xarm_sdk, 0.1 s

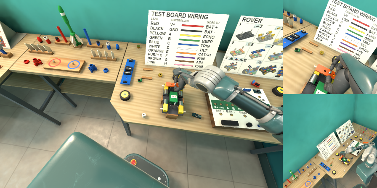R 512 55 845, -12 24 -96, 93 36 -3, 9, tips 18 30 107, 18 62 108, 6 45 63, -10 43 56, -22 41 51. Base. Head 28 58. Camera 114 30 1354, 46 25 -85, 48 -88 0
arm.set_servo_cartesian([512.4, 54.9, 845.3, -178.5, -15.8, 110.6])
arm.set_gripper_position(79)
arm.move_thumb(17.7, 29.6, 106.9)
arm.move_index(17.8, 62.2, 107.9)
arm.move_middle(6.4, 44.7, 62.7)
arm.move_ring(-9.9, 43.2, 55.7)
arm.move_little(-21.8, 41.4, 51.0)
base.move(0.0, 0.0, 0.0)
head.move(28.4, 58.3)

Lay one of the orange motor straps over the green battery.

arm.set_servo_cartesian([512.1, 55.1, 840.4, -178.5, -15.8, 110.6])
arm.set_gripper_position(0)
arm.move_thumb(17.4, 33.5, 104.5)
arm.move_index(19.0, 55.0, 104.1)
arm.move_middle(6.4, 44.7, 62.6)
arm.move_ring(-10.0, 43.5, 55.5)
arm.move_little(-21.1, 40.9, 51.2)
base.move(-0.1, 0.0, 0.0)
